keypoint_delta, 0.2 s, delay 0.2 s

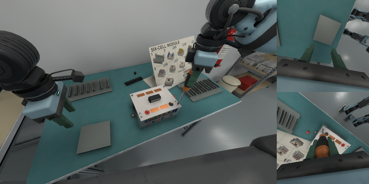R 201 229 275, 3 100 -2, -36 0 -93, 29. L -232 285 153, 0 100 -1, 35 -1 -94, 52. Base. Head -9 47. Camera 477, 0 73 68, 100 0 0

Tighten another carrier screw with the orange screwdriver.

R499505500500500458497501539 L500500501 B500500500
